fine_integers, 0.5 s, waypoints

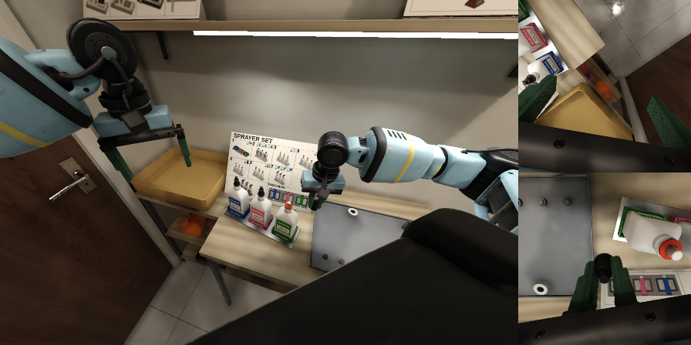R 379 -334 199, 0 0 -100, 46 89 0, 17. L 467 61 405, 0 0 -100, 0 100 0, 110. Base. Camera 110 -32 639, 71 -28 -65, -37 -93 0
37878,-33441,19923,-7479,-30504,19,1707,46706,6092,40484,-17,31400,-30,11000,0,0,0

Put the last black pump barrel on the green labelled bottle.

41789,-26759,23136,-7457,-30504,13,7,46707,6080,40464,-3,31411,-6,11000,-45,-43,-3
